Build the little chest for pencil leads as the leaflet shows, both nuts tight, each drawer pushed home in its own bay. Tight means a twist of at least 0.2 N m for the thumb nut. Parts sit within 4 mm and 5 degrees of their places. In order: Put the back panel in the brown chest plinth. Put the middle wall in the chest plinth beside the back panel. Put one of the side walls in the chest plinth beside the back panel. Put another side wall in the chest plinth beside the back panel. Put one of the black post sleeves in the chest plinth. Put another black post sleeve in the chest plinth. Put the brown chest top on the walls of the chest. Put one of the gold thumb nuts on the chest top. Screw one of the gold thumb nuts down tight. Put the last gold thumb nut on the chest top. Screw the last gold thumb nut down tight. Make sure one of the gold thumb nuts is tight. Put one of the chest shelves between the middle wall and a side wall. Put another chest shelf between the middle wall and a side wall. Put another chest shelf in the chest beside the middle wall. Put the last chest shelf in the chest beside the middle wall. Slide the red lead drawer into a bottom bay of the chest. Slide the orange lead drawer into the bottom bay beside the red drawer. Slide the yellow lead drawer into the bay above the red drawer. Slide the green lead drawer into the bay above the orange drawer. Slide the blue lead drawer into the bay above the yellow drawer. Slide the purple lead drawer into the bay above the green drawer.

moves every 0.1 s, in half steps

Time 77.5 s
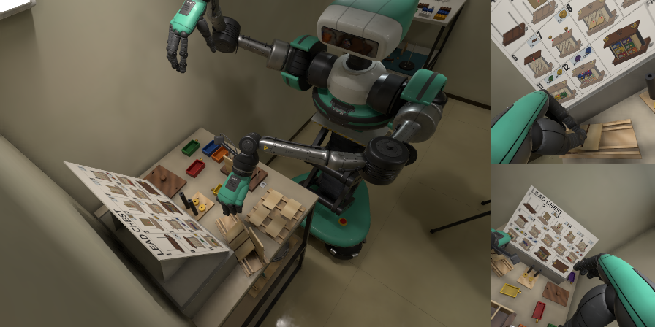C550 R459590420500600500432500427096t515488623i521606624m504606625r487607622l472604602e472610488 L473676353500600500559500581006t519467626i516436628m506456588r490460564l479461558e572633355

Lt493547501i504453499m499448546r500500502
Lt498536496i506473497m499448527l500500501
Lt498523495i506486497m502467507r500500501
Lt499512497i504491498m502483500
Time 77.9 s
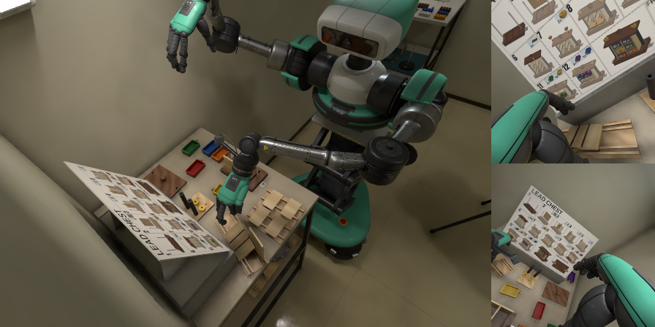C550 R459590420500600500432500427096t515488623i521606624m504606625r487607622l472604602e472610488 L473676353500600500559500581093t515509624i523401626m505401626r490460566l478461559e572633355

Lm502491500
hold
Lm500498500
hold
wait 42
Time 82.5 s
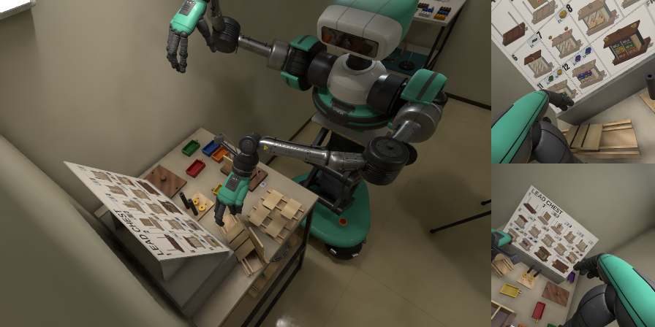C550 R459590420500600500432500427096t515488623i521606624m504606625r487607622l472604602e472610488 L473676353500600500559500581096t515513623i524394624m506394626r490460566l478461559e572633355

L504498503498506496500t500492501i500507501m500503499
L509498505497512492500t500486501i500513501m500509499
L513498507495518489500t500484501i500515501m500512500
L517498508492524485500t500487500i500512500m500513500
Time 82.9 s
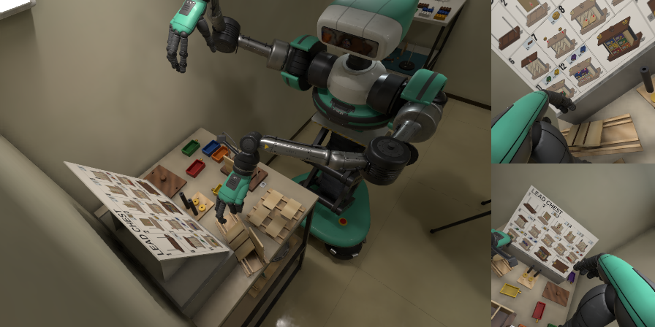C550 R459590420500600500432500427096t515488623i521606624m504606625r487607622l472604602e472610488 L475676354505600497566499576080t516500624i524407625m506402625r490460566l478461559e572633355

L519498510492528483500t499487500i500512500m500513500
L519498510492530483500t499486500i500512500m500512500
L517498508492530483500t500487500i500512500m500512500
L517498508492530483500t500489500i500512500m500512500
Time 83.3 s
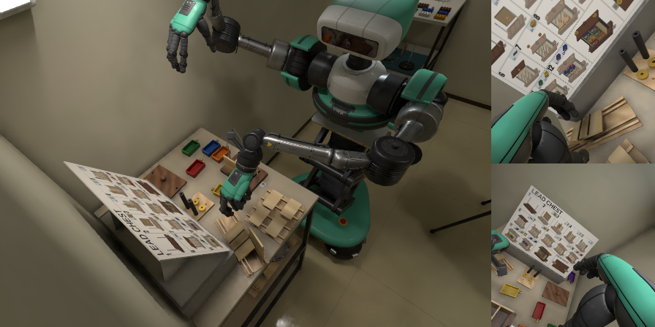C550 R459590420500600500432500427096t515488623i521606624m504606625r487607622l472604602e472610488 L479676356516598488580494559049t515484624i524422625m506418625r490460566l478461559e574632354

L517498508492530483500t500491500i500512500m500512500
L519498506492530483500t500491500i500505500m500512500
L517498506492530483500t500496500i500506500m500510500e506486497
L515496506492530483500t500497500m500505500
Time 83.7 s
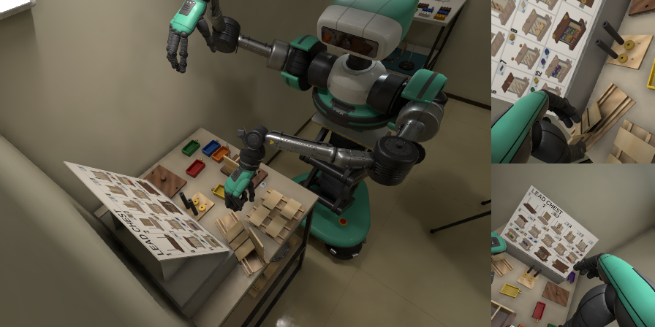C550 R459590420500600500432500427096t515488623i521606624m504606625r487607622l472604602e472610488 L484675356525594477590486540026t515474624i524432626m506433625r490460566l478461559e575630353

L515496506492530485500i500502500m500501500
L515498504492530485500t501487497i499507498m500505498r500500498l501500498
L515498504492530485500t500499500i500501500m500501500r499500500l501500500
L515498504492530485500t501492498i499505499m500505499r500500499l500500499
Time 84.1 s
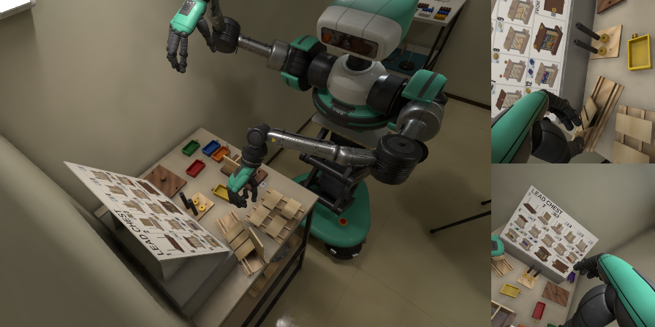C550 R459590420500600500432500427096t515488623i521606624m504606625r487607622l472604602e472610488 L487675357529589465595477520014t515466623i523438625m506437624r490460565l479461558e576628352

L513498505492530485500t500505501i500497501m500498501r500500501l500500501
L512498503492530485500
L512498501492532485500
L510498501492532485500
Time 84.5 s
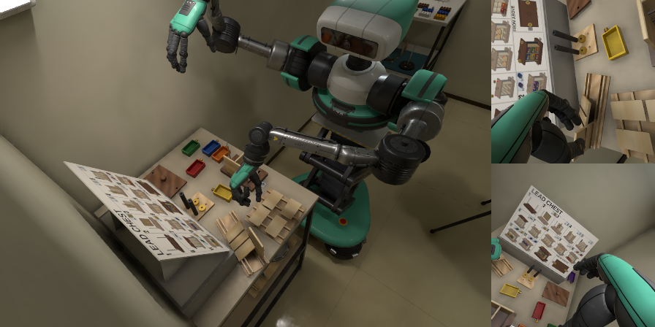C550 R459590420500600500432500427096t515488623i521606624m504606625r487607622l472604602e472610488 L490674357529583452594466499020t515470624i523436625m506435625r490460566l479461559e577628351

L510498501492530485500
L510498499492530487500e506490499
L510498499492532487500
L508496501492532487500
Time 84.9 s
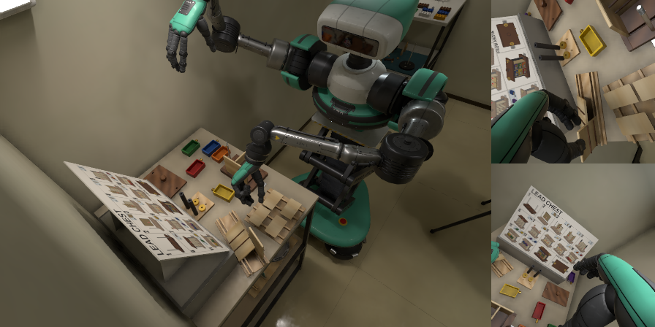C550 R459590420500600500432500427096t515488623i521606624m504606625r487607622l472604602e472609488 L491673356525577441588456480021t515471624i523436626m506435625r490460566l479461559e578626351

L508502501492532487500
L506500497492532487500
L506500497492532487500
L506500499492532487500
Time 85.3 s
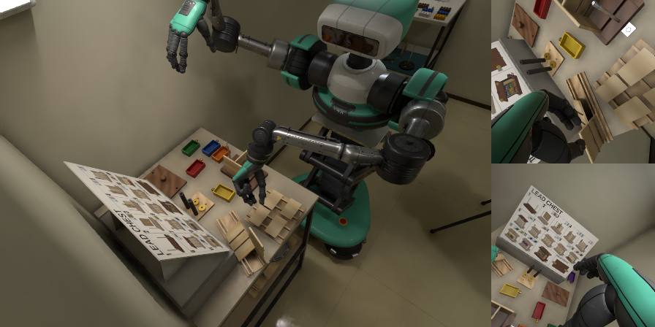C550 R459591420500600500432500427096t515488623i521606624m504606625r487607622l472604602e472610488 L492673355516571431575446462021t515471624i523436626m506435625r490460566l479461559e579626351

L504500500493532489500
L504500500493530489500
L502500500495518493500
hold
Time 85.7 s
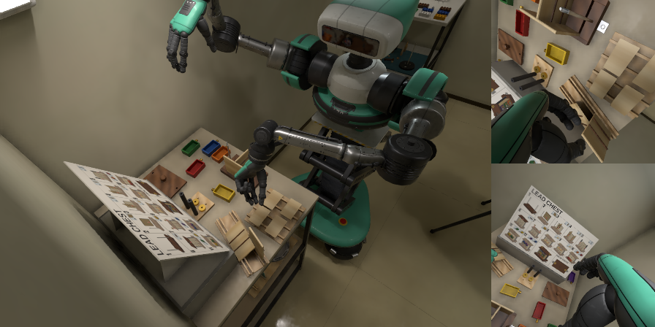C550 R459590420500600500432500427096t515488623i521606624m504606625r487607622l472604602e472610488 L493673355507566425562438451021t515471624i523436626m506435625r490460566l479461559e580627350

hold
hold
L502500498498514496500
L502500498493528491500
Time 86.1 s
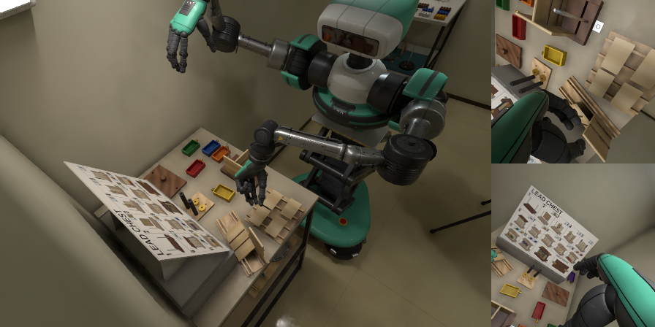C550 R459590420500600500432500427096t515488623i521606624m504606625r487607622l472604602e472610488 L493673355503565424557436448021t515471624i523436626m506435625r490460566l479461559e580627350

L502500498493532489500e502492500
L500502498493532489500
L500502498493534489500
L500504498493534489500
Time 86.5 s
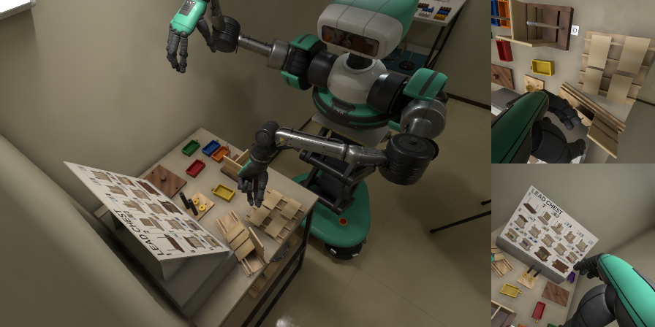C550 R459590420500600500432500427096t515488623i521606624m504606625r487607622l472604602e472610488 L492673354489561421537429440021t515471624i523436626m506435625r490460566l479461559e581626350

L498504496493532489500
L498504498493532489500
L498504500493534491500
L498504498493534491500
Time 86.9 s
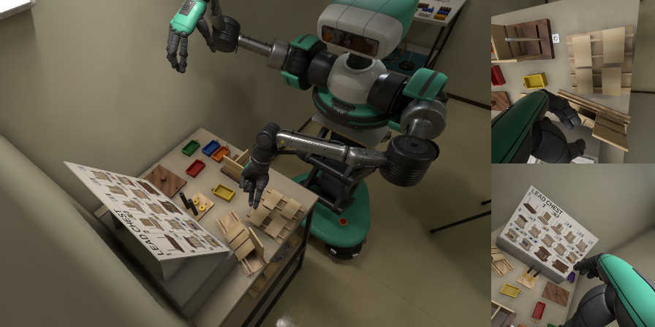C550 R459590420500600500432500427096t515488623i521606624m504606625r487607622l472604602e472610488 L491674354473558423515423438021t515471624i523436626m506435625r490460566l479461559e581627349

L496504498493532491500
L496506498493532491500
L496508500493534491500
L496508498493534491500e504496498
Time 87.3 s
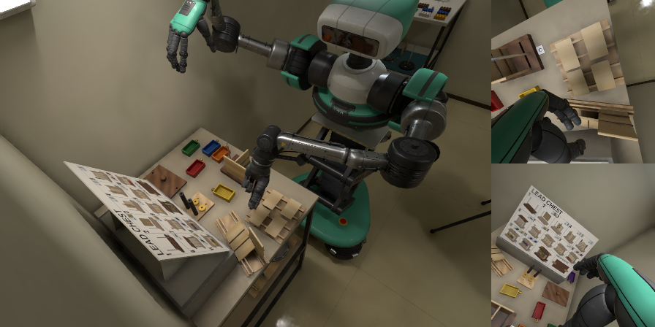C550 R459590420500600500432500427096t515488623i521606624m504606625r487607622l472604602e472610488 L489676354458556428494420441021t515471624i523436626m506435625r490460566l479461559e582628349

L496508498493534491500
L496506498493534493500
L494506501493532493500
L494508501493532493500
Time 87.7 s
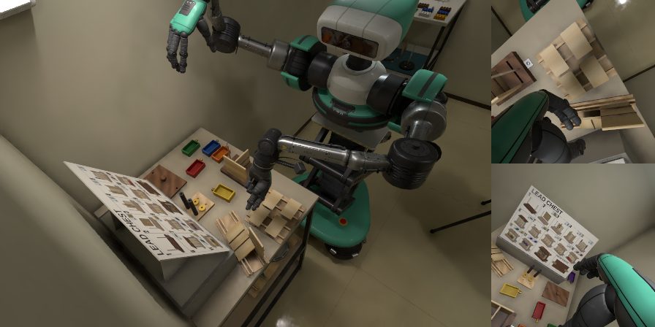C550 R459590420500600500432500427096t515488623i521606624m504606625r487607622l472604602e472610488 L487678354445555438475418449021t515471624i523436626m506435625r490460566l479461559e583628348

L494508501493534493500
L494506503493534493500
L494508503493534493500
L496510500493534493500
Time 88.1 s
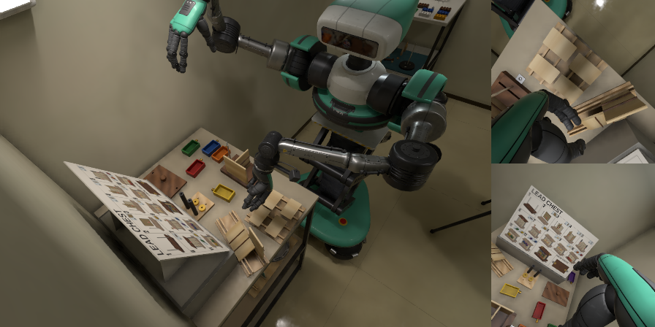C550 R459590420500600500432500427096t515488623i521606624m504606625r487607622l472604602e472610488 L485680355433555451459417462021t515471624i523436626m506435625r490460566l479461559e583629347

L496514500493530493500
L498522498495526495500
L499534494498518496500e504508498
L503542488498510498500
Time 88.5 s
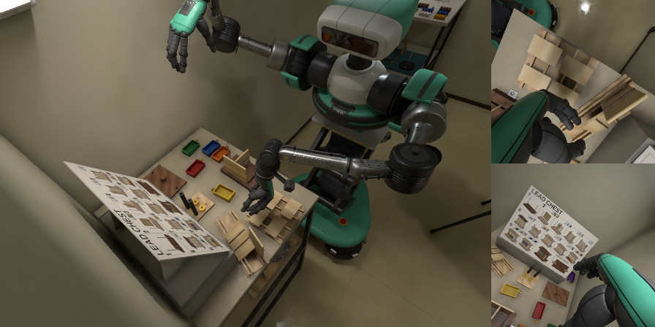C550 R459590420500600500432500427096t515488623i521606624m504606625r487607622l472604602e472610488 L484685354428557461450418473021t515471624i523436626m506435625r490460566l479461559e584631347

L505544487
L507544487500502498500
L503534490
L501524492
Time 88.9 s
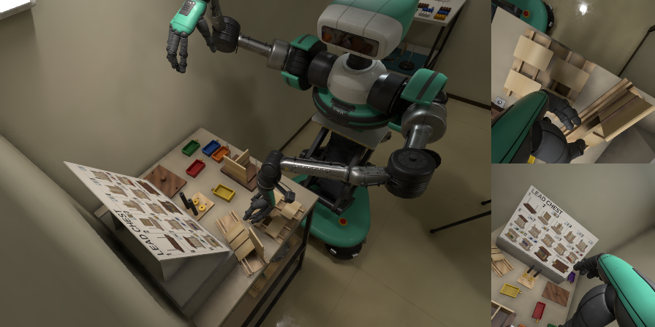C550 R459590420500600500432500427096t515488623i521606624m504606625r487607622l472604602e472610488 L485694352427557462449418474021t515471624i523436626m506435625r490460566l479461559e584635346

L502512496
hold
hold
hold
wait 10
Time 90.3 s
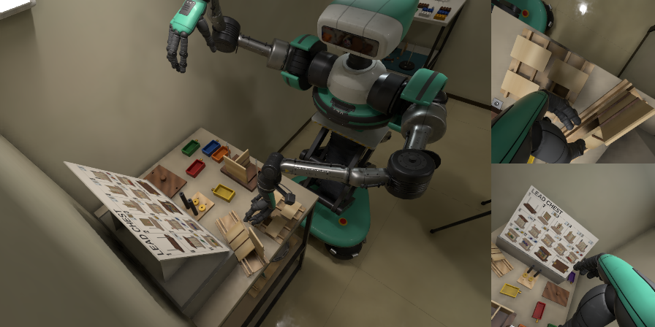C550 R459590420500600500432500427096t515488623i521606624m504606625r487607622l472604602e472610488 L485695351427557462449418474021t515471624i523436626m506435625r490460566l479461559e585636346

L498502498
L494504497
L487506493
L485508492
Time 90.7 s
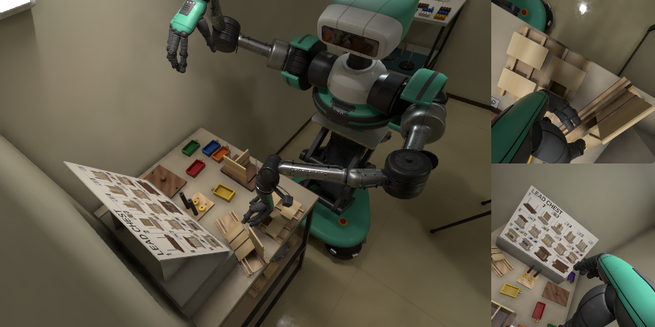C550 R459590420500600500432500427096t515488623i521606624m504606625r487607622l472604602e472610488 L483696350428557462449418474021t515471624i523436626m506435625r490460566l479461559e583636347

L485510492500500502500
L485510492
L485512492
L485512492
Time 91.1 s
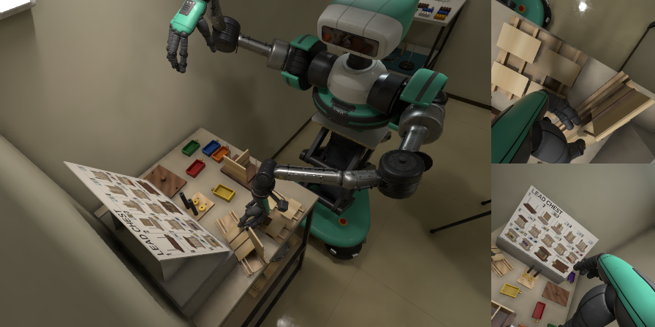C550 R459590420500600500432500427096t515488623i521606624m504606625r487607622l472604602e472610488 L480699348427557462450418474021t515471624i523436626m506435625r490460566l479461559e581638348

L487510491
L489506495
L492504497
L494504497
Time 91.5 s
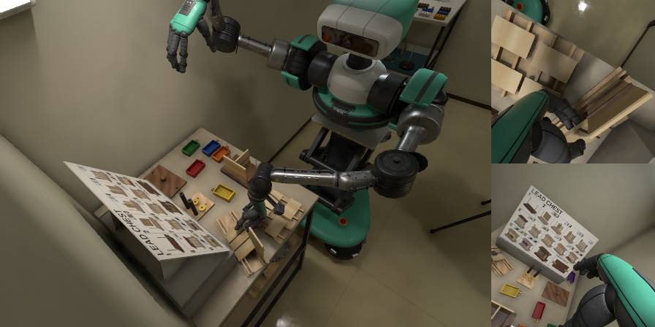C550 R459590420500600500432500427096t515488623i521606624m504606625r487607622l472604602e472610488 L477701347427557462450418474021t515471624i523436626m506435625r490460566l479461559e579640349

hold
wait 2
Lt500496500i500505500m500504500
hold
Lt500496500i500506500m500504500
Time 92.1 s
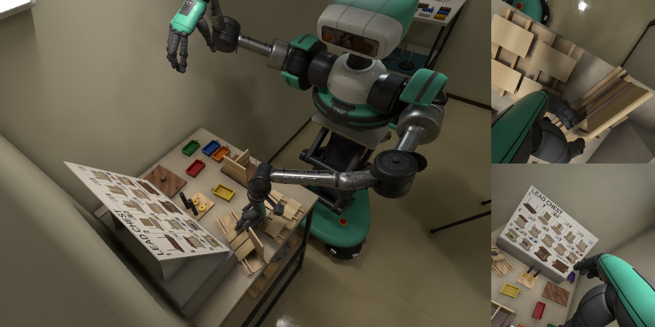C550 R459590420500600500432500427096t515488623i521606624m504606625r487607622l472604602e472610488 L477701347427557462450418474015t515468624i524439626m506438625r490460566l479461559e578640350

Lt500497500i500505499m500505500
Lt500497500
Lt500497500i500502500m500504500
Lt500499500i500499500m500499500
